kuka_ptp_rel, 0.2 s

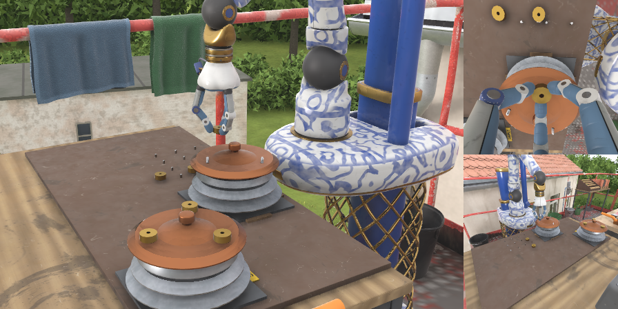R joints -23 2 -17 127 1 50 -146, 383 38 963, 1 0 -100, -88 47 -1, 21, tips 0 -17 146, 17 9 147, -16 10 146. Torso joints 494. Base. Camera 955 1092 1361, -46 -81 -36, -87 50 0

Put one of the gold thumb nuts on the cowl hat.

PTP_REL {A1 -1.43, A2 -3.28, A3 1.99, A4 2.95, A5 -1.45, A6 0.48, A7 -7.26}
GRIP(6.0)
